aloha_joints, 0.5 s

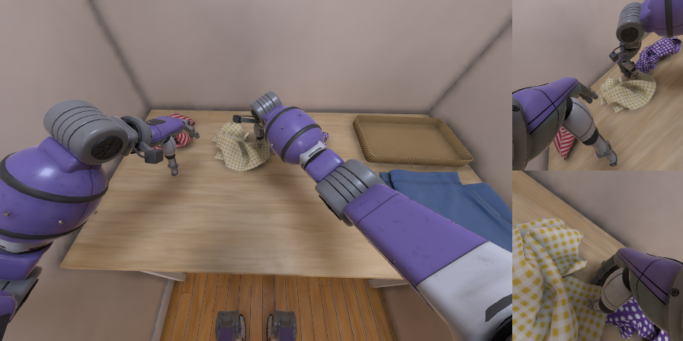R joints 75 -1 -42 53 12 -69 39, 650 -16 818, -10 1 -99, 99 -5 -10, 26, tips 15 26 124, 24 66 126, 6 67 125, -10 40 66. L joints 42 43 -16 132 36 -83 26, 469 187 961, 13 -4 -99, -96 26 -14, 96, tips 15 12 123, 24 -106 124, 6 -106 125, -10 -41 66. Torso joints 445. Base. Head 0 54. Camera 153 0 1319, 58 0 -81, 0 -100 0
[0.734, 0.755, -0.283, 2.307, 0.633, -1.452, 0.462, 1.00, 0.015, 0.012, 0.123, 0.024, -0.106, 0.124, 0.006, -0.106, 0.125, -0.010, -0.041, 0.066, 1.303, -0.009, -0.732, 0.923, 0.211, -1.206, 0.673, 0.27, 0.015, 0.026, 0.124, 0.024, 0.066, 0.126, 0.006, 0.067, 0.125, -0.010, 0.040, 0.066, 0.445, 0.000, 0.000, 0.000, 0.000, 0.950]

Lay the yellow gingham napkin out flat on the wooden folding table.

[0.734, 0.755, -0.284, 2.307, 0.633, -1.452, 0.462, 1.00, 0.016, 0.013, 0.123, 0.024, -0.107, 0.124, 0.007, -0.106, 0.126, -0.010, -0.041, 0.066, 1.279, 0.006, -0.734, 0.976, 0.204, -1.229, 0.684, 0.04, 0.016, 0.038, 0.123, 0.023, 0.055, 0.125, 0.006, 0.058, 0.124, -0.010, 0.041, 0.066, 0.445, 0.000, 0.000, 0.000, 0.000, 0.950]
